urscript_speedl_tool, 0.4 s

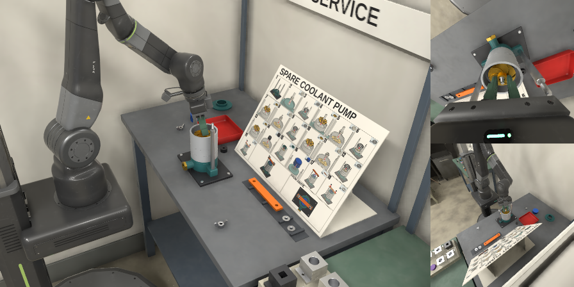R -34 723 1176, 21 98 3, -12 0 99, 20. Base. Camera 873, 0 55 83, 100 0 0

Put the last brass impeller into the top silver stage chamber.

speedl(in_tool([0.000, 0.002, 0.001, 0.00, 0.00, 0.00]), a=5)
rq_move(158)
set_base([0.000, 0.000, 0.000])
